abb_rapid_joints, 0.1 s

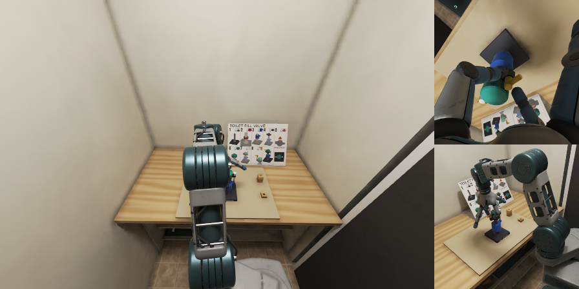R joints -57 62 15 98 22 62 -17, 529 30 186, 2 -18 -98, 99 -14 5, 32, tips 0 -25 157, 120 0 142, 0 26 157, -120 0 142. Torso joints 588. Base. Camera 26 147 755, 79 -15 -60, -18 -98 0
MoveAbsJ [-56.9,62.0,15.4,98.3,22.4,62.2,-17.0], vmax, fine, tool0;
g_MoveTo 31.9;
Set_thumb [0.0,-25.2,157.0];
Set_index [120.1,0.0,141.5];
Set_middle [0.0,25.6,157.2];
Set_ring [-119.8,0.0,141.8];
Set_torso [588.0];
Set_base [0.0,0.0,0.0];

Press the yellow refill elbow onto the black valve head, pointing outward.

g_MoveTo 31.2;
Set_thumb [0.0,-25.1,157.0];
Set_index [123.0,0.0,138.9];
Set_middle [0.0,25.3,157.3];
Set_ring [-123.2,0.0,138.9];
Set_base [0.1,0.0,0.0];
